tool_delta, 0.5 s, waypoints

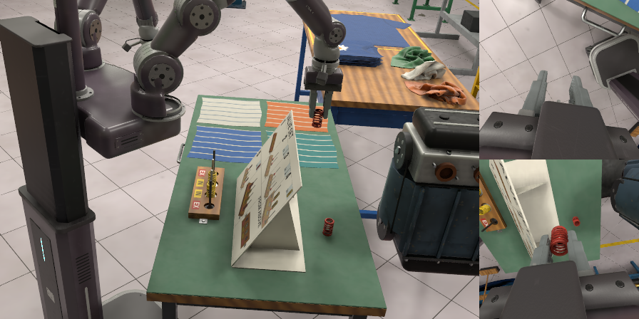R 249 584 1269, 1 100 0, 100 -1 -4, 26. L -278 733 1825, 9 100 1, 14 0 -99, 36. Base. Camera 1732, 3 51 86, 100 -6 0

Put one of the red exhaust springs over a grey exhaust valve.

R546404490501500500495 L500500500 B500500500
